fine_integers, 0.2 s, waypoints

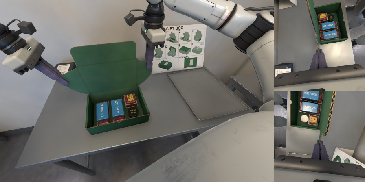R 497 -278 209, 5 -1 -100, 97 -22 6, 2. L 579 80 190, -3 -36 -93, -97 22 -6, 2. Base. Head -27 47. Camera 141 -37 492, 61 -31 -73, -46 -89 0
49664,-27786,20869,24205,19310,528,192,57855,8033,19018,17819,-22458,3913,223,0,0,0,-4724,8214

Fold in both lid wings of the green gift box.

49114,-27565,20869,25226,18125,562,92,56966,8247,19015,18999,-21512,4156,0,-7,3,0,-4724,8214
